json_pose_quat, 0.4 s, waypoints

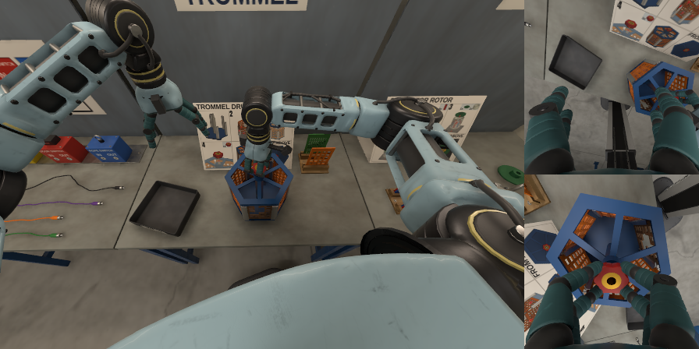R 438 -123 237, 0 1 -100, -78 63 1, 20, tips 19 -18 130, 19 19 130, -19 18 130, -19 -19 130. L 516 67 377, 0 0 -100, 0 -100 0, 112, tips 19 66 131, 19 -66 131, -19 -66 131, -19 66 131. Base. Camera 123 -24 694, 52 -18 -83, -33 -94 0
{"right": {"position": [0.438, -0.123, 0.237], "rotation": [0.001, 0.432, -0.902, -0.004], "gripper": 0.020, "thumb": [0.019, -0.018, 0.130], "index": [0.019, 0.019, 0.130], "middle": [-0.019, 0.018, 0.130], "ring": [-0.019, -0.019, 0.130]}, "left": {"position": [0.516, 0.067, 0.377], "rotation": [0.001, -1.000, 0.000, 0.001], "gripper": 0.112, "thumb": [0.019, 0.066, 0.131], "index": [0.019, -0.066, 0.131], "middle": [-0.019, -0.066, 0.131], "ring": [-0.019, 0.066, 0.131]}, "base": [0.000, 0.000, 0.000]}

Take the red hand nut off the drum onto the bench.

{"right": {"position": [0.437, -0.123, 0.241], "rotation": [-0.001, 0.786, -0.619, -0.001], "gripper": 0.005, "thumb": [0.018, -0.003, 0.124], "index": [0.019, -0.008, 0.118], "middle": [-0.019, -0.007, 0.118], "ring": [-0.019, 0.006, 0.118]}, "left": {"position": [0.515, 0.068, 0.377], "rotation": [0.001, -1.000, 0.000, 0.000]}}
